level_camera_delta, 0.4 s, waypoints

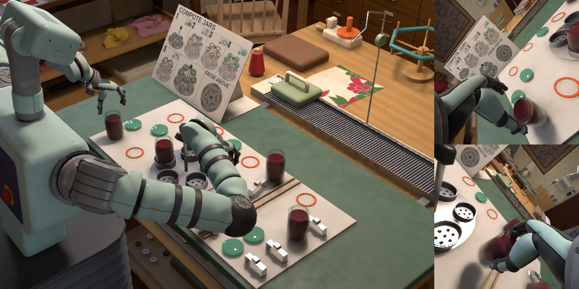R 4 1061 1316, 1 100 0, 72 0 70, 50, tips 13 8 105, 18 71 105, 3 71 105. L -353 1062 1638, 0 100 0, -77 0 -64, 74, tips 13 4 105, 18 -82 105, 3 -83 105. Base. Camera 1195, -1 60 80, 100 1 0

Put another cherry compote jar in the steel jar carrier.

R374511563501500501485t501528494i499481497m501490498 L500500500500500500501t500500500i500499500m500500500 B500500500
